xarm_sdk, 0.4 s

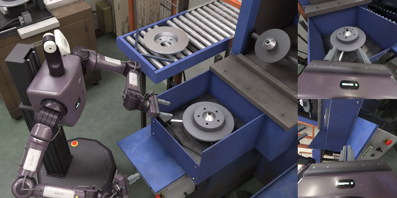R 472 -233 684, 60 77 -22, 19 -40 -89, 3. L 586 38 915, 83 33 -45, 30 -94 -14, 65. Camera 691 -1074 2149, -13 68 -72, 98 18 0
right.set_servo_cartesian([471.8, -232.9, 684.4, -103.9, -22.9, -32.3])
right.set_gripper_position(20)
left.set_servo_cartesian([585.8, 38.0, 915.4, -163.3, -61.8, 2.7])
left.set_gripper_position(505)

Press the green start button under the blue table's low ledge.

right.set_servo_cartesian([436.3, -208.5, 593.5, -106.0, -23.3, -31.9])
right.set_gripper_position(0)
left.set_servo_cartesian([565.8, 50.6, 942.0, -153.6, -60.4, -13.0])
left.set_gripper_position(468)
